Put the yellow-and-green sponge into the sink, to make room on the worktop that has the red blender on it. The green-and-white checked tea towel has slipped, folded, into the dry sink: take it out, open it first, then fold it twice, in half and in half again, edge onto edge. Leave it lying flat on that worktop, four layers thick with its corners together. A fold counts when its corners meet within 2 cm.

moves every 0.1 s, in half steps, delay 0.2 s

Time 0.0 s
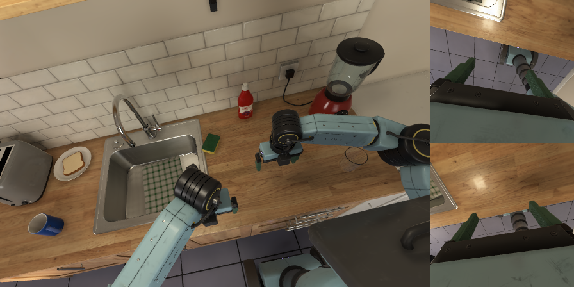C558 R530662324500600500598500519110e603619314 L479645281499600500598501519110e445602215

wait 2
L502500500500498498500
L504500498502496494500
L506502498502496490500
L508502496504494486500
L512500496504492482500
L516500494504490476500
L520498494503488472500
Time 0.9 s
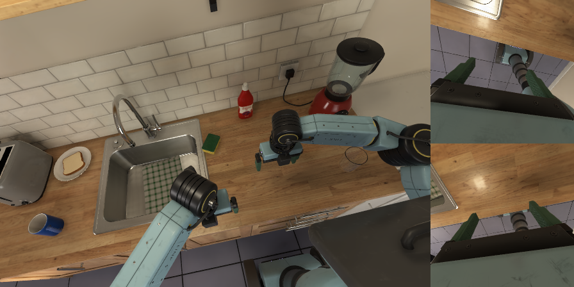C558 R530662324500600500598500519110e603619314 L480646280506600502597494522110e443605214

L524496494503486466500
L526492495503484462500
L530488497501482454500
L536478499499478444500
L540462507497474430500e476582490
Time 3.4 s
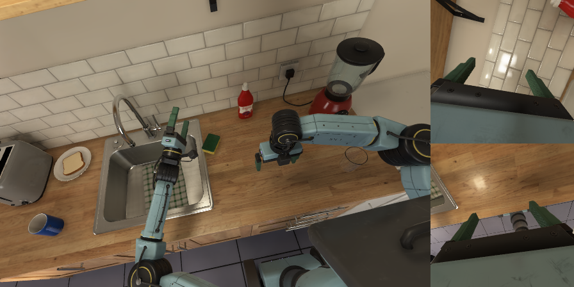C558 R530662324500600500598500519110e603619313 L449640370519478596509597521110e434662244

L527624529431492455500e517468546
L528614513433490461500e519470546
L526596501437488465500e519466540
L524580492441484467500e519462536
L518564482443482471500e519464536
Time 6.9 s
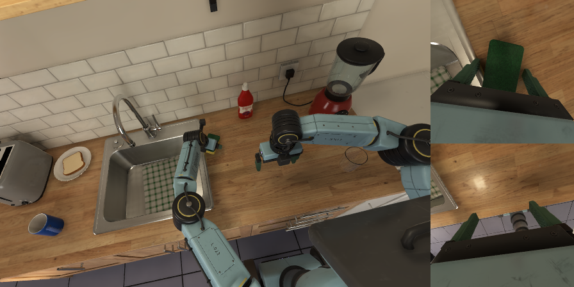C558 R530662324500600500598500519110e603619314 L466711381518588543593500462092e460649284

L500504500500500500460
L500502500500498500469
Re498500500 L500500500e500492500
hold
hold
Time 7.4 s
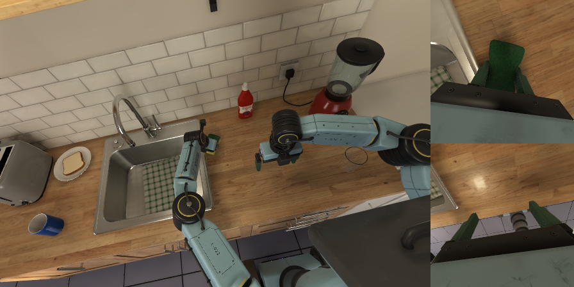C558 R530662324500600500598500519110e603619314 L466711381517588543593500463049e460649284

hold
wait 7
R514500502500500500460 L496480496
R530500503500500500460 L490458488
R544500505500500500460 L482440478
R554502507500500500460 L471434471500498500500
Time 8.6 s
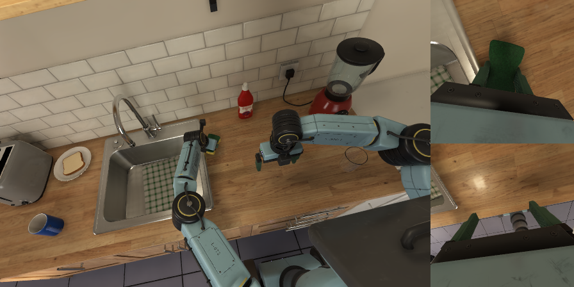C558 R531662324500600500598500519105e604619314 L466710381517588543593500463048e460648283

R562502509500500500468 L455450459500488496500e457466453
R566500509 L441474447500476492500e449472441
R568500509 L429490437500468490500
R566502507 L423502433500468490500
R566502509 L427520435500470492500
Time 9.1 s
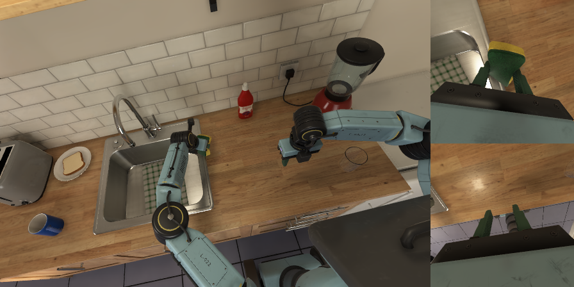C558 R546662326500600500598500519044e620619317 L456697371516588545596497472047e449639272

R568502511 L437538443500472492500
R552502509 L457540461500482494500
R524500504 L482526482
R504500500
L500502502498500500500
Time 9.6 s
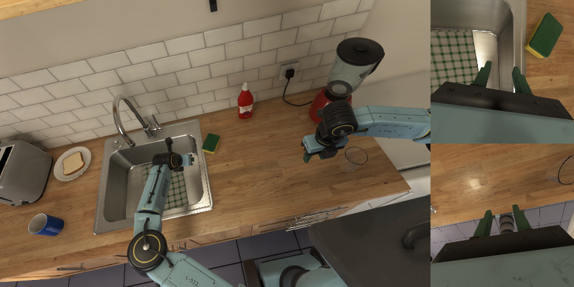C558 R564662329500600500598500519044e636621318 L438703356511586549599489497046e438642256

hold
hold
hold
hold
hold
hold
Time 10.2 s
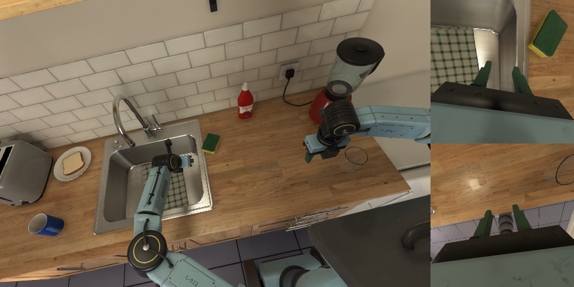C558 R564663328500600499598500519044e637621318 L438704356511587549599489498046e438642256

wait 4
R516500502 L514490510500506502538
R532500505 L528478521500514504500
R550502507 L545466533500522508500
R560502509 L555464541500528510500
R566502509 L565480549500528508500
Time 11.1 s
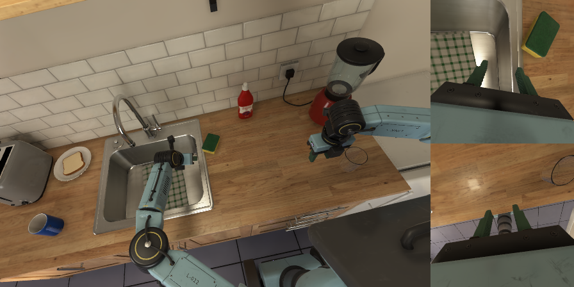C558 R569663329500600500598500519044e640622318 L442701359513587548599491491068e439641258

R568502511 L569500555500524508500
R570502511 L567516555500522508500e547504559
R572500509 L557524549500518506500
R572500509 L541528539500510504500
R570502509e557508473 L527528529502506502500
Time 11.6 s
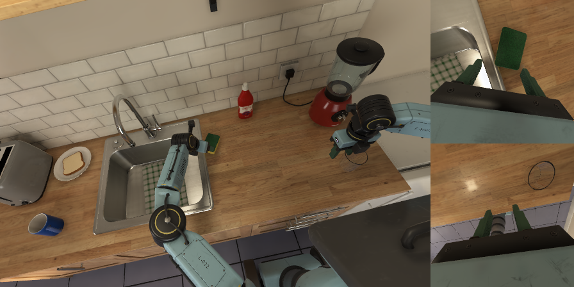C558 R587663332500600500598500519044e656625315 L459699372516588544595499468084e449641272

R568502509 L516530524502502500500
R562500509 L510534520
R550500509 L508534520
R538502505 L506532516
R520500502 L504520510
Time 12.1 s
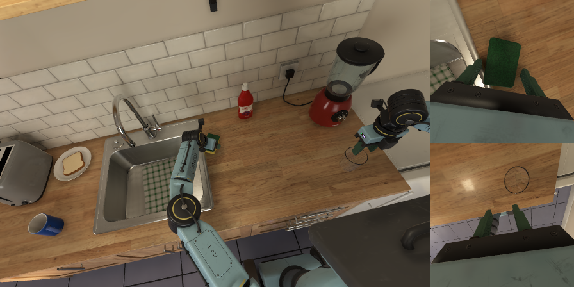C558 R605663334500600499598500519044e671628308 L465708380517588544593500464084e458646281

R506500500
hold
R500500500502500500500
hold
hold
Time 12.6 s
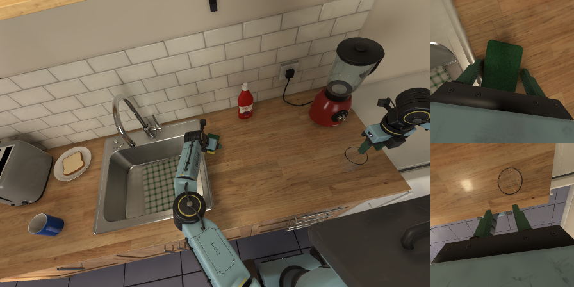C558 R609663335500600500598500519044e675629306 L466711381517588544593500464084e461650284

L500502500500500500460
L500504500500500500460
L500504500500500500460
L502504500500500500464
L500500500
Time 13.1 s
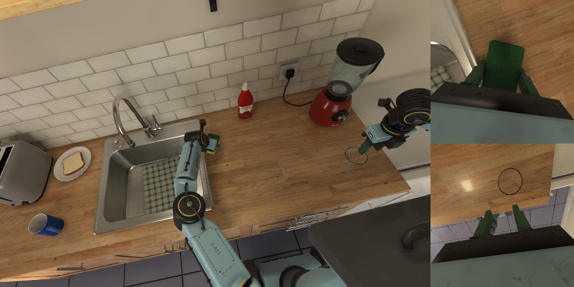C558 R609663335500600500598500519044e675629305 L466712382517588544593500464066e461650284

hold
hold
hold
hold
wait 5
L498482498
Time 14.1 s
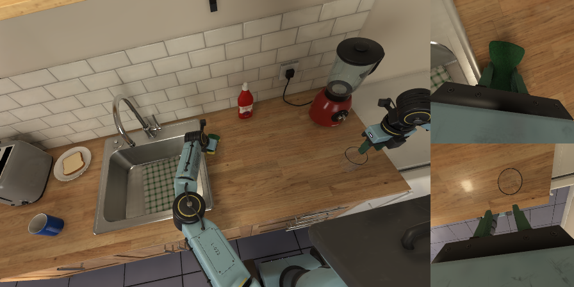C558 R609663335500600500598500519044e675629305 L466712381517588544593500464035e460650284

L496462494
R500500500 L496448492e488468490
L494444490e488464488
L484450482500496498500e480468480
L471458471500490496500
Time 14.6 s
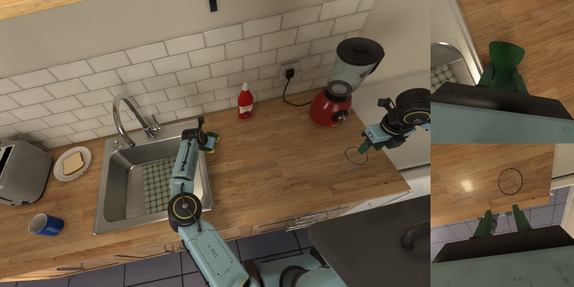C558 R609663335500600500598500519044e675629305 L465706380517588544593500464034e459646282

L453472455500484494500
L435488441500476492500
L425496433498472492500
L421502432498472492500e451496429
L425520435498474492500e459504437
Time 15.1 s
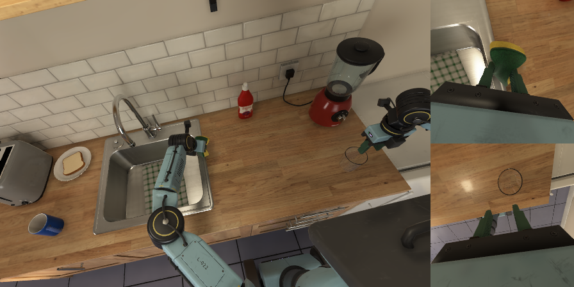C558 R609663335500600500598500519044e675629305 L453698369515587547597494478033e448641271

L431540439498476492500e467510445
L445570451500480494500
L465566469500488496500
L488534488
L498506498
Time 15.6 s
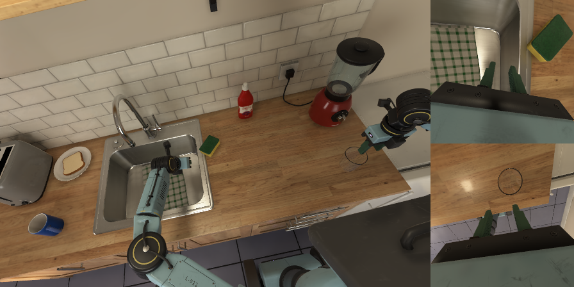C558 R609663335500600500598500519044e675630305 L436708354511586549599487500030e438643255

hold
L500500500
hold
L504496502500502500540
L510486506498506504540
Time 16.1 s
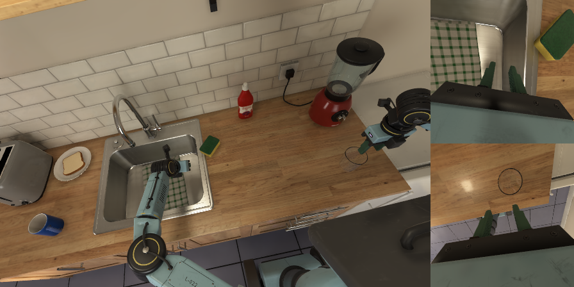C558 R609663335500600500598500519044e675630305 L435710353511586549599487500030e437645254

L518476512496512506540
L526466517494518510529
L530460523494524512500
L534456525492526512500
L541462527492526512500
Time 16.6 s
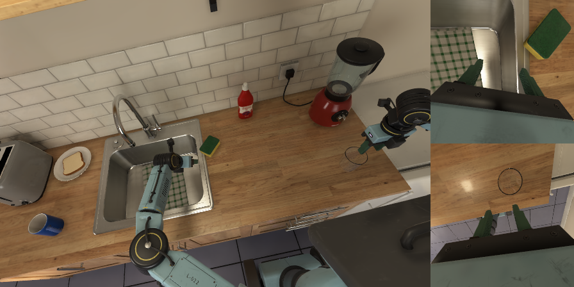C558 R609663335500600500598500519044e675630305 L439705355511588546599491492080e439643257

L545472529492524512500
L547482531492524512500
L551494533492524512500e541490547
L553504533494524512500e543492549
L553506535494524512500
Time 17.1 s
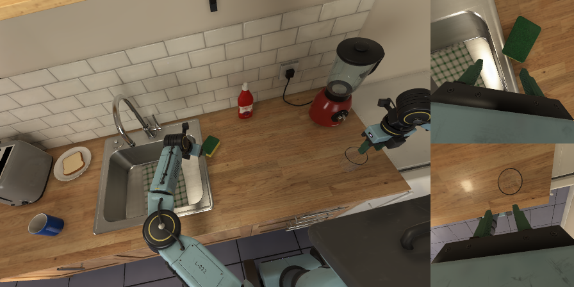C558 R609663335500600500598500519044e675630305 L451696364510593536594502467080e447638269

L549506531494520512500
L540506525494516508500
L526504517496512506500
L512502508
hold
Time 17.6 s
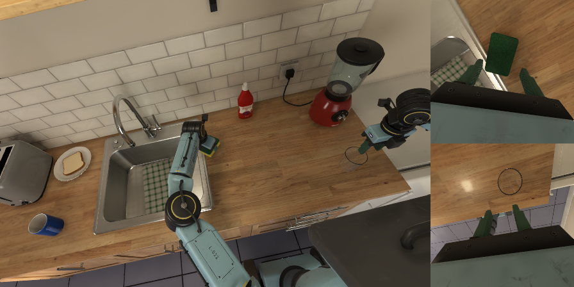C558 R609663335500600500598500519044e675630306 L464698372507596528586509449080e459638281

hold
hold
L496516506500496496500
L492534510500492490500
L492542512500492488500
L494538512500494490500
